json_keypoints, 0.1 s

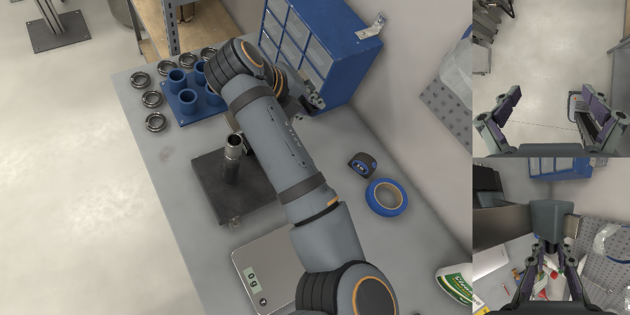R 421 -676 358, -7 -73 -68, 0 -68 73, 21. L 424 344 468, 41 15 -90, 8 -99 -13, 106. Camera 171 -359 839, 39 -26 -88, -44 -89 6
{"right": {"points": [428.9, -588.5, 440.3, 421.0, -661.9, 343.6, 421.2, -689.7, 373.1]}, "left": {"points": [375.6, 326.3, 575.6, 429.3, 281.9, 459.4, 419.7, 406.5, 475.7]}}

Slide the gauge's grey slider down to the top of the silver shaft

{"right": {"points": [429.0, -588.4, 418.4, 421.4, -669.2, 329.5, 421.4, -682.8, 344.2]}, "left": {"points": [375.4, 326.6, 575.4, 429.2, 282.2, 459.3, 419.6, 406.8, 475.5]}}
